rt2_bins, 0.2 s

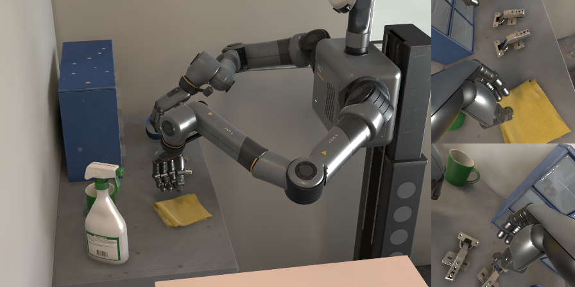R 584 -60 139, 3 0 -100, 100 4 3, 26, tips 17 25 123, 25 68 124, 6 68 125, -14 68 121. L 589 148 74, -11 27 -96, -40 87 29, 20, tips 17 -30 123, 25 -66 124, 6 -66 124, -14 -66 121. Camera 739 1724 1054, -14 -87 -47, -99 16 0

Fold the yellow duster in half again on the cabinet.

0 128 128 128 128 128 128 184 128 128 128 128 128 128 128 128 128 128 128 128 130 138 128 123 122 155 241 128 123 126 127 131 127 128 129 128 128 128 128
